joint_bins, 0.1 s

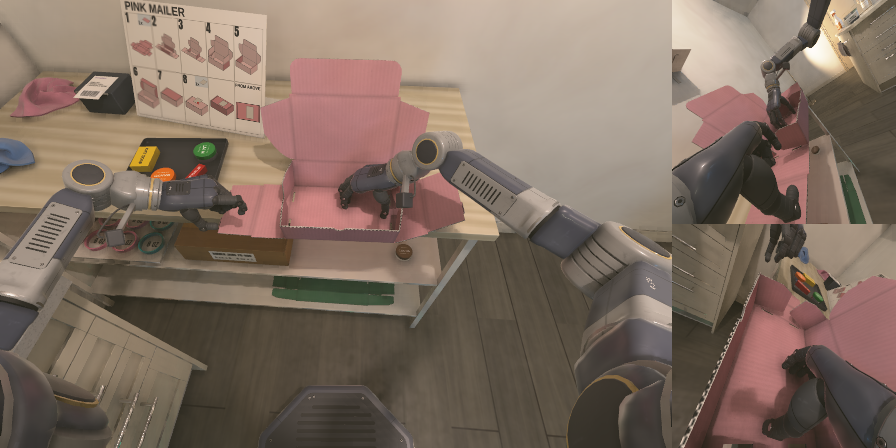R joints 34 63 -83 72 85 -56 -40, 547 -65 16, 1 1 -100, 35 94 1, 78, tips 15 -1 124, 21 93 125, 4 92 124, -13 94 121, -28 95 107. L joints 70 56 -80 77 116 -75 -82, 475 224 69, 10 -41 -90, -20 88 -43, 37, tips 15 -11 114, 15 -81 112, 6 -44 75, -10 -40 67, -22 -39 60. Torso joints 585. Base. Head 0 55. Camera 101 1 595, 57 0 -82, 0 -100 0

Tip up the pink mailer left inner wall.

128 128 128 128 128 128 128 202 128 128 128 128 128 128 128 128 128 128 128 128 128 128 128 127 128 128 126 128 126 126 85 128 128 128 128 128 128 128 128 128 128 128 128 128 128 128 128 128 128 128 128 128
